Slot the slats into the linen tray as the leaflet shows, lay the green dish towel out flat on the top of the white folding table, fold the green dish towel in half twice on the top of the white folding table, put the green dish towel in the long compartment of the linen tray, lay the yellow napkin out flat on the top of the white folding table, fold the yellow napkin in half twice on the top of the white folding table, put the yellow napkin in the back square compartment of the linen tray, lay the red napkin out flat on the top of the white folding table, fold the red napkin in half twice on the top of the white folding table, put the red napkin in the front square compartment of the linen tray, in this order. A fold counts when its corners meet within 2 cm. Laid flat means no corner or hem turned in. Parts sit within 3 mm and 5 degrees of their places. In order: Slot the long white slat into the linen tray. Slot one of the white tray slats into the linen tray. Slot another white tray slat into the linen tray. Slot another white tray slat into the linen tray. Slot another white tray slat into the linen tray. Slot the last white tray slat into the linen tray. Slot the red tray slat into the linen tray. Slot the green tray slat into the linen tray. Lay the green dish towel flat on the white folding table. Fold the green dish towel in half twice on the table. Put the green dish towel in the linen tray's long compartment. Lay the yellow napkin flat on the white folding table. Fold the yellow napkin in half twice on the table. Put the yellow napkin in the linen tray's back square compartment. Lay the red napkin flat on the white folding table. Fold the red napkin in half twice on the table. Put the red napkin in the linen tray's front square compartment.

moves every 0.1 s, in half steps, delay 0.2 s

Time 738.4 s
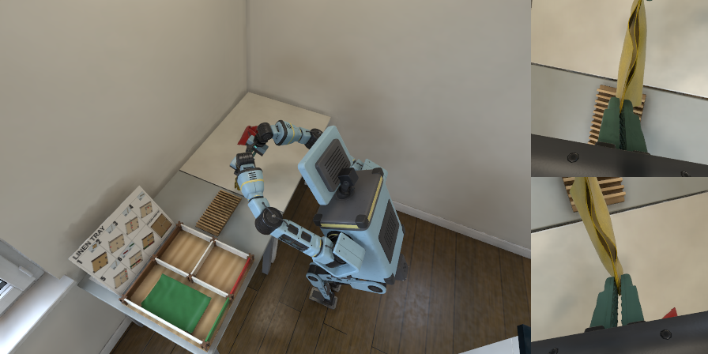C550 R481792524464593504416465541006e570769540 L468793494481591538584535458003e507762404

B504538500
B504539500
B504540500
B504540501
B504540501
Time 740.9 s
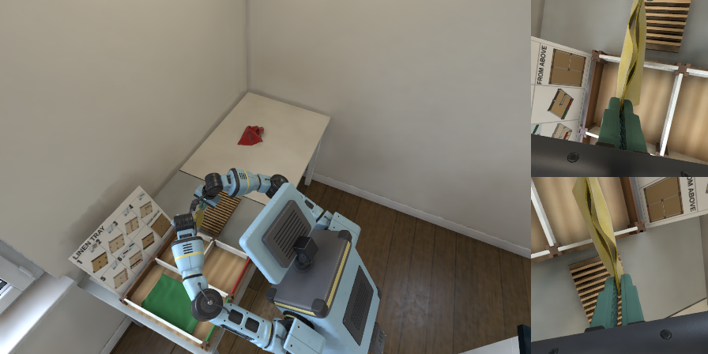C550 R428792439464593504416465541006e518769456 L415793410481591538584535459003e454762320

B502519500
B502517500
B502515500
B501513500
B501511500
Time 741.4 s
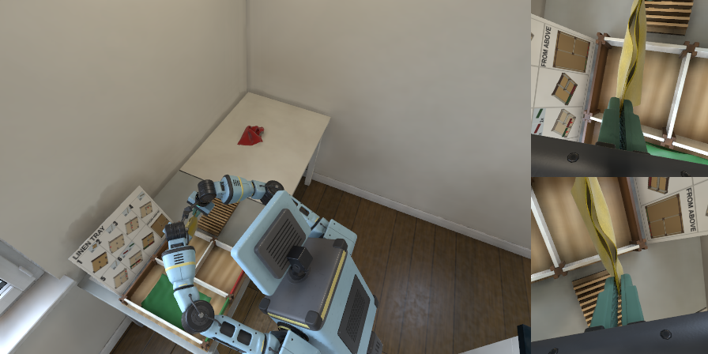C550 R423792431464593504416465541006e512769448 L410793401481591538584535459003e449762311

B501509500
B501507500
B501505500
hold
hold
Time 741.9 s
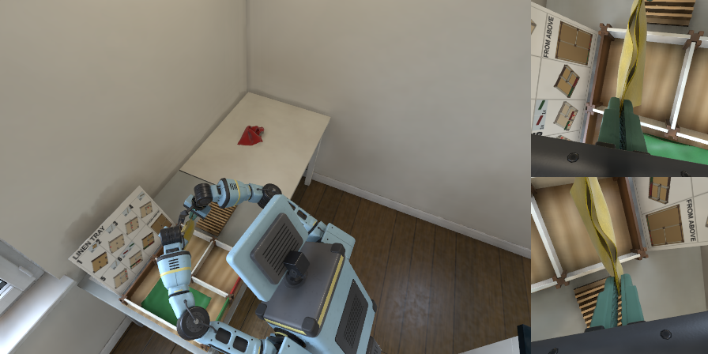C550 R420792427464593504416465541006e510769444 L407793397481591538584535459003e446762307

hold
hold
hold
hold
hold
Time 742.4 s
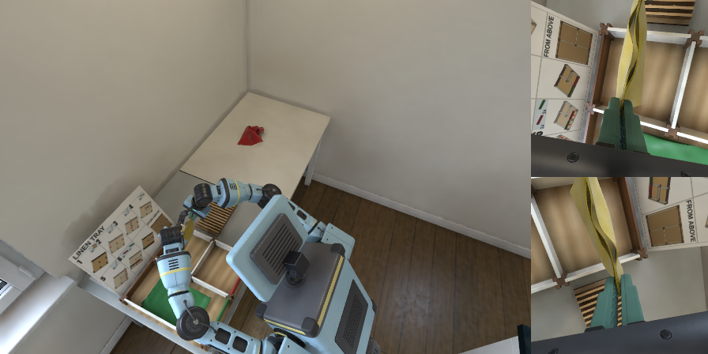C550 R420792427464593504416465541006e510769444 L407793397481591538584535459003e446762307

hold
hold
R485506502501500502500 L484504505501500502500
R468510505502500503500 L468510509
R457514506502500503500 L457516509502500503500
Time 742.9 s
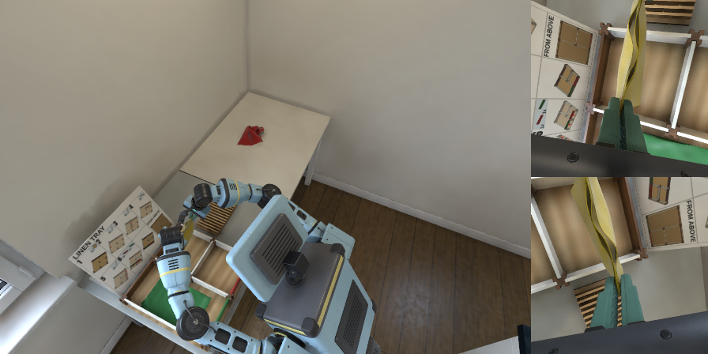C550 R419792427463593504416465541006e509769443 L406793398481590538584535459003e446762308

R455516506502500503500 L449516509503500505500
R456518505503500505500 L447516508503500505500
R456520505503500505500 L448516507503500505500
R464522505502500503500 L458522508501500506500
R473522504502500503500 L469524506
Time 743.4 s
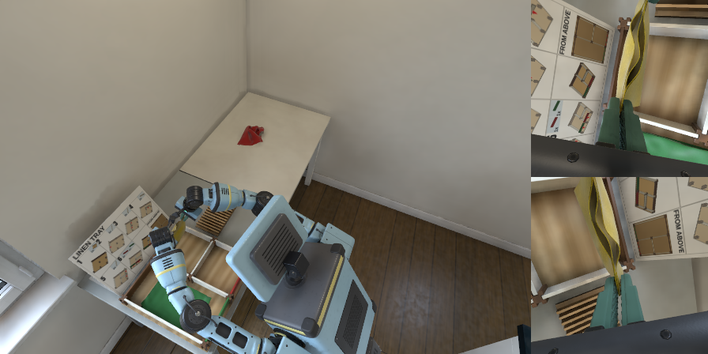C550 R407797428460591506417461540006e502771431 L393797400478589540583539459003e447767316

R480526505 L476528507502500503500
R486528504 L483530507
R492528502 L488532503
R497528502499502498500 L494530501
R501530502498502497500 L501530502498500497500
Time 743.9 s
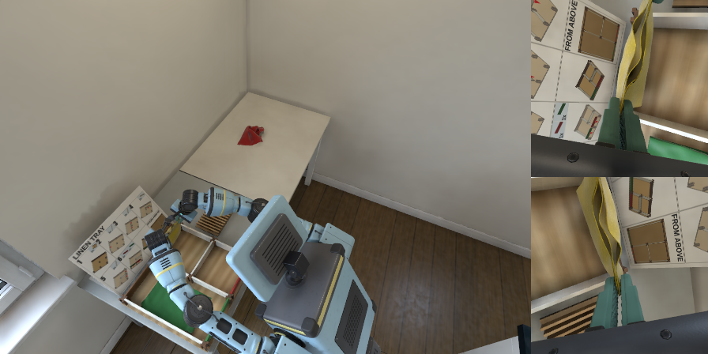C550 R402804429459591507418460540006e499775427 L386805401476588541581542460003e447772320

R505528497496500493500 L508530498496500493500
R511526496494500490500 L517528493493500488500
R516524491492500486500 L525524488490500483500
R525522488492500482500 L530520485490500478500
R531522486490500478500 L534518483489500477500
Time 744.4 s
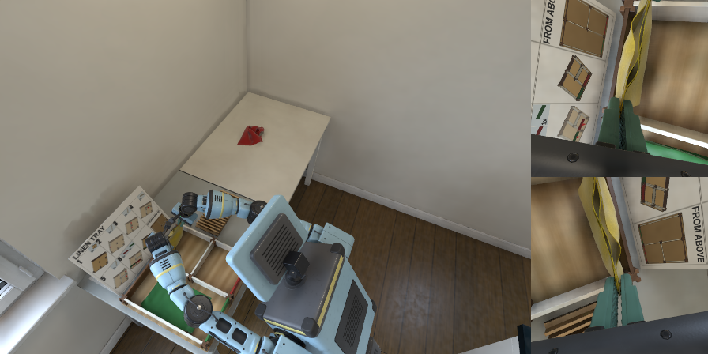C550 R404812428466594503415468542006e498778424 L390813400483591537585532458003e447776321

R531520486490500478500 L535518484490500478500
R529516486492500482500 L531516486490500483500
R517508490 L517508490
R506502499498500497500 L507502496498500497500
L502500499
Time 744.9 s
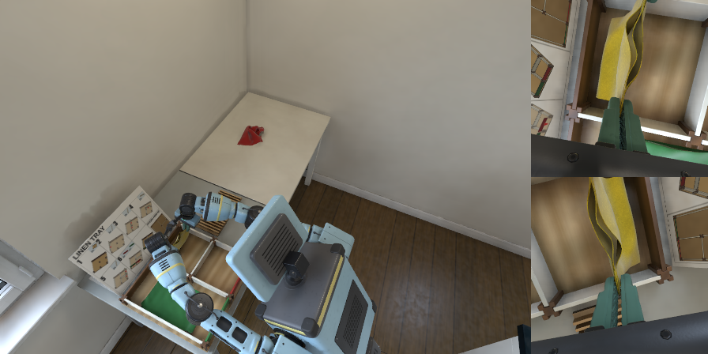C550 R411817425482598496411485544006e496778420 L397817396499596529589515456003e447777323

R501500497
hold
hold
hold
hold
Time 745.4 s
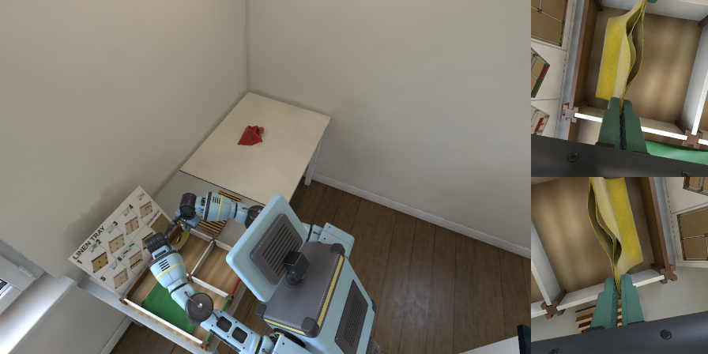C550 R411817425482598495411486544006e496778419 L398817396500596529589514456003e447777323

R510510497498500497500 L511512496499500498500
R521522492497500495500 L523524491497500495500
R525530492496500493500 L527530487498500492500
R526532489496500493500e515518545 L529532486497500490500
R524534486496500493500 L529532486496500493500
R523532489497498495500 L528530488497500495500
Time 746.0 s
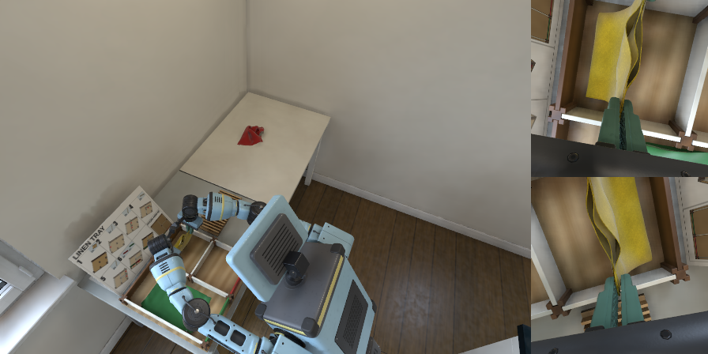C550 R416822424486599493411491544006e499783431 L402822394503596527589510456003e444779315

R523532489497498495500 L525530488497500495500
R522532487497500495500 L523530489
R522532487 L520528491500500496500
R519530489499500498500 L518526492
R517528490 L518526494499500498500
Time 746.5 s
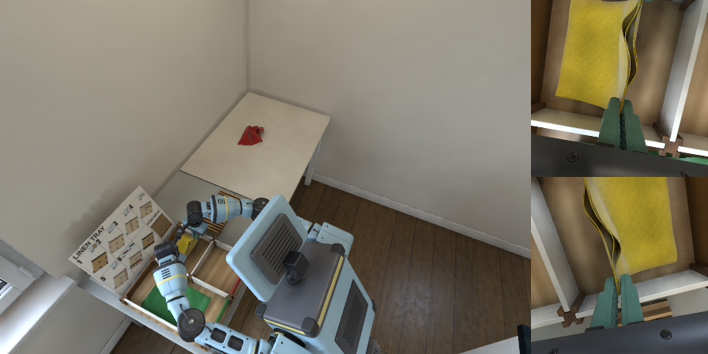C550 R422831420491599491410496544006e503789439 L409831391507597525590505456003e441783309

R517526493499500498500 L517528493
R515524494 L515526494
R513522495 L512522493
R511520496 L510522494
R508518498 L509520495e498502492
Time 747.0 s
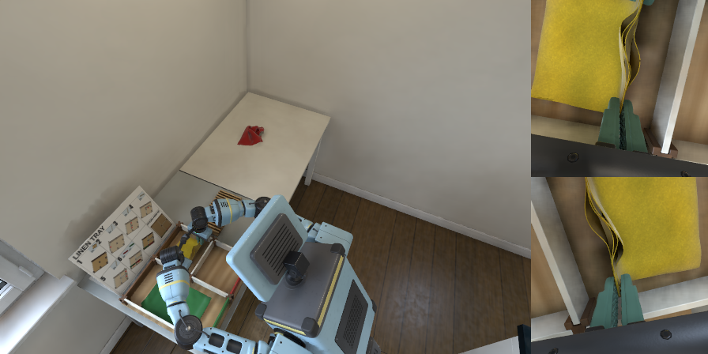C550 R427838418492599491410497544006e505794444 L414838389508597525590504456003e440786304

R504514500 L504514495
hold
hold
hold
R497508502 L496508500
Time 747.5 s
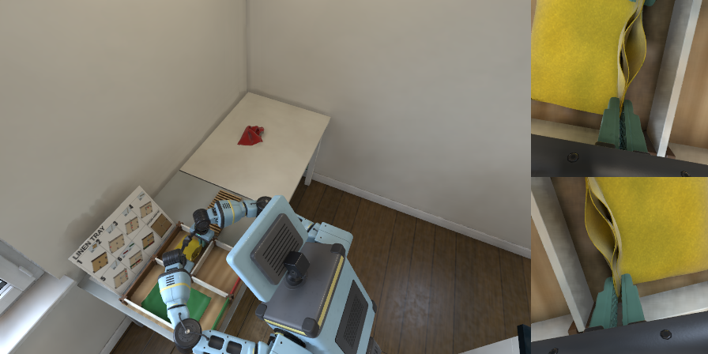C550 R428840417491599490410496544007e506796445 L415840388508596526590505456003e439786303

R493506504 L492506502
R492504507 L492506502
R492504507 L492504502
hold
R498506504
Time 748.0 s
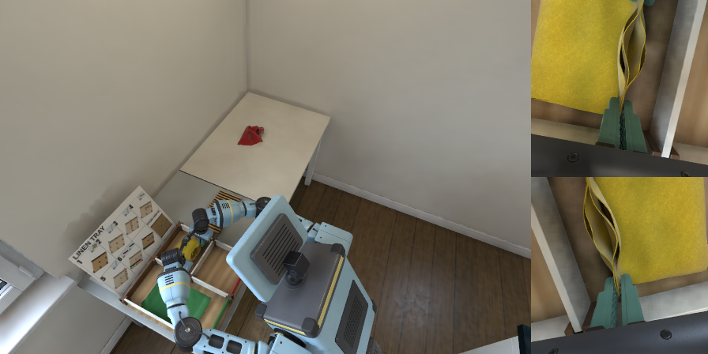C550 R427840418491599490410496544006e505795443 L414840389508596525590504456003e440786304

L498504501
hold
R501506502502500499503 L500504500500500500515
R504506500 L503504498500500500506
R506504499500500500508e504496507 L505504497500500500510
R508500498 L507500496
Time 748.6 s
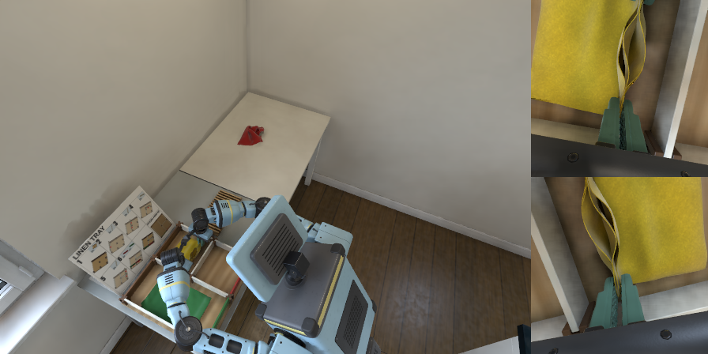C550 R427840418491599491410496544009e505795444 L414840389508596525590504456014e439786304

R510498497500500500508 L507500496498500501514
R509500495 L507502496
R507500496500500500506 L508500498500500500506
R507500496 L507498496
R506498494 L507498496
